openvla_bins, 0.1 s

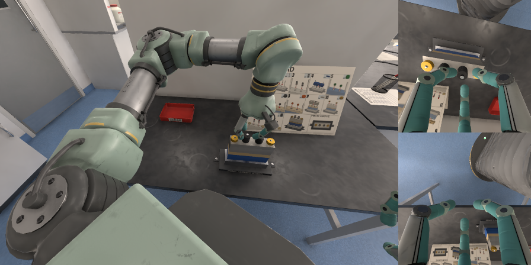R 344 180 241, 0 70 72, -80 -43 42, 41, tips 0 -29 146, 24 14 146, -24 14 146. L 155 0 466, -1 69 72, -83 40 -39, 35, tips 0 26 147, 22 -13 147, -22 -13 147. Base. Head 37 46. Camera 1331, 0 -69 -72

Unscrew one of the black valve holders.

128 128 128 128 128 128 73 128 128 128 128 128 128 128 128 128 128 128 128 128 128 128 63 128 128 128 128 128 128 128 128 128 128 128 128 128 128
